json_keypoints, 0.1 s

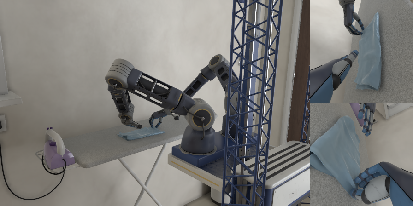R 759 -67 895, 35 8 -93, 46 86 24, 12, tips 13 27 104, 18 52 106, 3 52 105, -11 52 103. L 696 173 913, 28 10 -96, -62 78 -10, 25, tips 47 -87 62, 22 -120 82, 4 -129 85, -15 -121 82. Camera -620 1012 1498, 76 -60 -25, -62 -79 0
{"right": {"points": [717.2, -76.5, 1007.2, 751.8, -81.2, 891.3, 766.5, -53.5, 899.0], "thumb": [12.8, 27.1, 104.3], "index": [17.7, 52.1, 105.8], "middle": [3.3, 51.9, 104.8], "ring": [-10.5, 52.2, 102.5]}, "left": {"points": [662.3, 161.0, 1027.7, 681.7, 190.2, 910.8, 709.4, 155.6, 915.2], "thumb": [46.8, -87.3, 62.5], "index": [22.4, -120.2, 81.6], "middle": [3.5, -128.8, 85.2], "ring": [-14.8, -121.4, 82.3]}}

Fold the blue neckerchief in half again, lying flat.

{"right": {"points": [717.0, -76.5, 1004.3, 751.3, -81.5, 888.2, 766.2, -53.5, 896.0], "thumb": [12.6, 26.5, 104.1], "index": [17.8, 52.1, 105.8], "middle": [3.3, 52.0, 104.8], "ring": [-10.5, 51.8, 102.6]}, "left": {"points": [669.9, 139.1, 1026.2, 689.4, 168.3, 909.3, 717.0, 133.7, 913.8], "thumb": [47.0, -86.9, 62.3], "index": [22.3, -120.0, 81.8], "middle": [3.5, -128.8, 85.3], "ring": [-14.9, -121.5, 82.1]}}
